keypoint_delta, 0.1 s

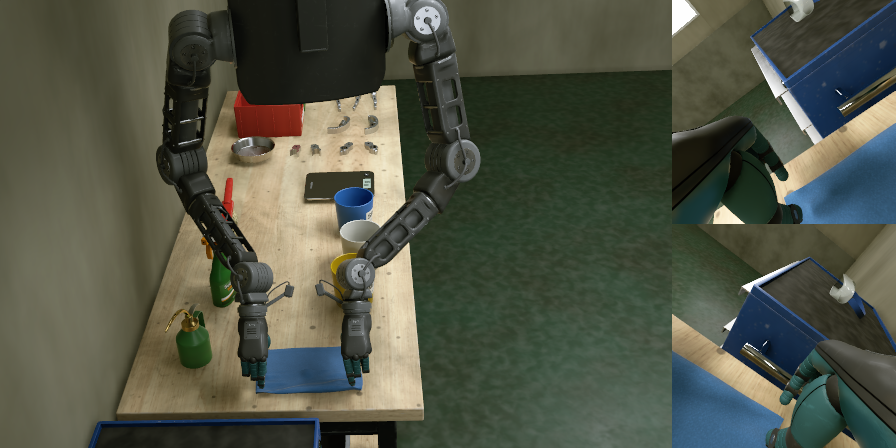R -225 1255 1376, 0 100 -1, -1 -1 -100, 17, tips 15 24 124, 15 69 125, 6 43 74, -10 40 66. L -24 1254 1375, 0 100 0, 1 0 100, 17, tips 15 -25 124, 15 -69 126, 6 -43 74, -10 -40 66. Base. Camera 1300, -3 53 85, 100 5 0

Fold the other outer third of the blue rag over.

R500487537500500505500500496t500498500i500502500m500500500r500500499 L500487538500500505500500496t500502500i500498500m500500500r500500500 B500500500
